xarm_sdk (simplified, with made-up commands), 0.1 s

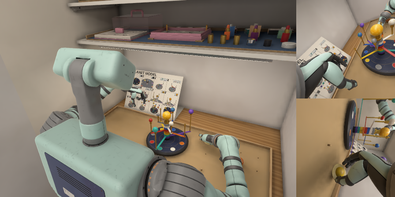R 592 -166 39, 75 10 -66, -4 99 11, 38, tips 13 15 105, 20 65 106, 5 65 105. L 531 236 196, -9 -15 -99, -87 50 0, 32, tips 13 -9 105, 13 -69 105, 5 -36 63. Base. Camera -220 -345 737, 72 50 -48, 54 -84 -6
right.set_servo_cartesian([591.9, -165.7, 39.0, 170.9, 48.2, 175.2])
right.set_gripper_position(396)
right.move_thumb(13.0, 14.5, 104.8)
right.move_index(19.8, 64.6, 105.9)
right.move_middle(5.1, 64.9, 105.1)
left.set_servo_cartesian([530.9, 235.5, 195.7, -179.9, -9.9, -120.0])
left.set_gripper_position(334)
left.move_thumb(13.2, -8.6, 104.5)
left.move_index(12.9, -69.4, 105.5)
left.move_middle(4.7, -36.2, 62.5)
base.move(0.0, 0.0, 0.0)

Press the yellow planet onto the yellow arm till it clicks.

right.set_servo_cartesian([593.4, -165.4, 36.8, 170.9, 48.2, 175.2])
right.set_gripper_position(399)
right.move_thumb(13.1, 14.2, 104.8)
right.move_index(19.8, 63.8, 105.6)
right.move_middle(5.1, 64.8, 105.4)
left.set_servo_cartesian([530.8, 235.3, 195.8, -179.9, -9.9, -120.0])
left.move_thumb(13.2, -8.7, 104.5)
left.move_index(13.0, -69.5, 105.5)
left.move_middle(4.7, -36.2, 62.6)
base.move(-0.1, 0.0, 0.0)
